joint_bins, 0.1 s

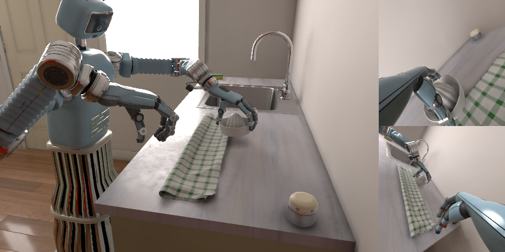R joints 22 80 28 87 106 -89 -32, 479 -420 194, 3 3 -100, 77 64 4, 26, tips 16 68 126, 25 110 128, 7 111 128, -11 111 122, -27 113 106. L joints 80 49 -59 102 46 -67 57, 645 22 68, 2 -1 -100, -96 28 -2, 108, tips 16 -25 127, 25 -157 126, 7 -157 126, -12 -152 124, -28 -155 104. Torso joints 336. Camera 709 -1012 466, -21 91 -37, 98 22 0

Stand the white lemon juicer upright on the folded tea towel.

128 128 128 128 128 128 128 60 128 128 128 128 128 128 128 128 128 128 128 128 128 128 128 126 131 129 135 133 132 121 237 128 128 128 128 128 128 128 128 128 128 128 128 128 128 128 128
